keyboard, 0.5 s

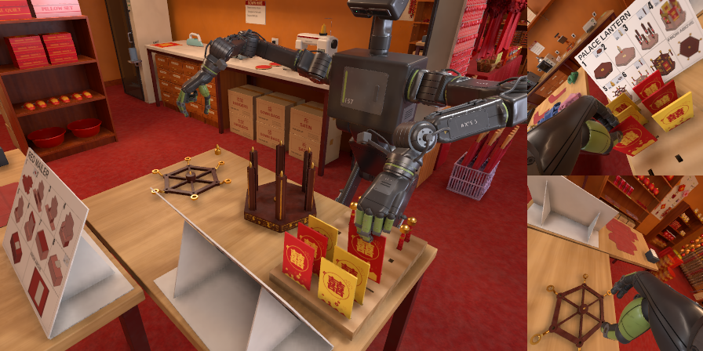R -236 382 1107, 0 100 -1, -96 0 -28, 52, tips 15 13 124, 24 81 126, 6 80 125, -10 40 66, -21 39 59. L 223 467 560, 0 100 0, 70 0 71, 0, tips 15 -42 123, 20 -55 125, 3 -55 125, -10 -40 66, -22 -39 60. Base. Camera 626, 0 50 87, 100 0 0

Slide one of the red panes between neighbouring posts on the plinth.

L> a4 r107 w10 q1
